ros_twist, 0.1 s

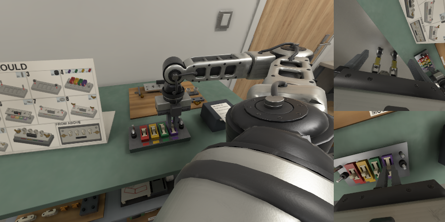R 278 -354 55, 0 0 -100, -63 -78 0, 11. L 434 41 305, 0 0 -100, 0 -100 0, 110. Base. Head -53 40. Camera 91 -69 403, 46 -62 -64, -80 -60 0

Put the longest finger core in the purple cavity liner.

right_twist: {linear: {x: 0.000, y: 0.000, z: 0.000}, angular: {x: 0.00, y: 0.00, z: 0.00}}
right_gripper: {position: 0.026}
left_twist: {linear: {x: 0.000, y: 0.000, z: 0.000}, angular: {x: 0.00, y: 0.00, z: 0.00}}
left_gripper: {position: 0.110}
cmd_vel: {linear: {x: 0.000, y: 0.000}, angular: {z: 0.00}}
head: {pan: 0.00, tilt: 0.00}
